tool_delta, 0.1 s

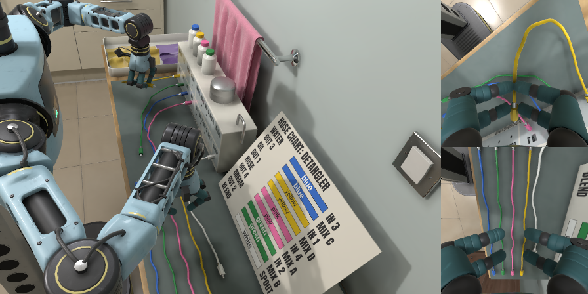R -28 683 481, 0 100 0, 94 0 34, 24, tips 19 -20 109, 19 20 109, -19 20 109, -19 -20 109. L -203 701 999, 0 100 0, 28 0 96, 0, tips 19 7 110, 19 -8 110, -19 -13 109, -19 12 109. Base. Camera 1590, 7 69 72, 99 -10 0

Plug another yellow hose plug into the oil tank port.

R500500500t500500500i500501499m500500500r500499499 L502522496499500479500t500497498i500505497m500504498r500497498 B500500500
